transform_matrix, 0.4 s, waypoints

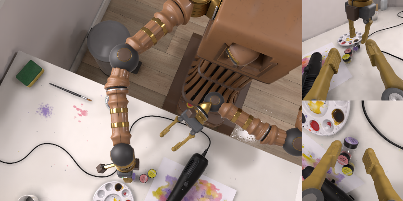R 664 -232 818, 27 13 -95, -90 -33 -30, 42. L 505 -138 880, 89 -45 -9, -45 -89 0, 48. Camera 576 -179 1910, -17 -7 -98, -39 92 0
right matrix: 0.354 -0.896 0.267 0.664 -0.935 -0.330 0.131 -0.232 -0.029 -0.296 -0.955 0.818; gripper: 0.042
left matrix: 0.081 -0.452 0.888 0.505 -0.041 -0.892 -0.450 -0.138 0.996 0.000 -0.091 0.880; gripper: 0.048

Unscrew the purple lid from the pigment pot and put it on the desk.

right matrix: 0.295 -0.921 0.253 0.666 -0.953 -0.266 0.143 -0.234 -0.065 -0.283 -0.957 0.815
left matrix: 0.081 -0.452 0.888 0.505 -0.040 -0.892 -0.450 -0.138 0.996 0.000 -0.090 0.880
